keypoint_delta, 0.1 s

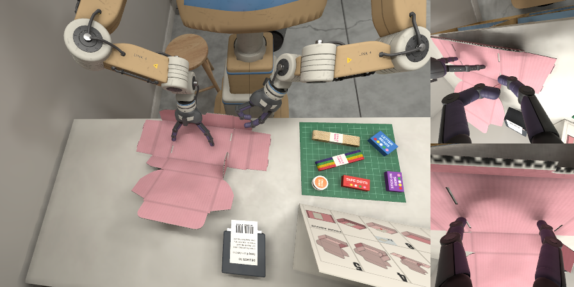R -195 749 290, -8 90 -43, 98 0 -18, 126, tips 0 -75 146, 0 73 147. L 7 678 309, -49 84 -23, 87 46 -18, 0, tips 0 0 146, 0 -11 108. Base. Camera 1573, -14 93 34, 99 15 0

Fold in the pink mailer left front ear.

R489498494502504511502505511t500500500i500500500 L493498520506505507505505500i500500500 B500500500
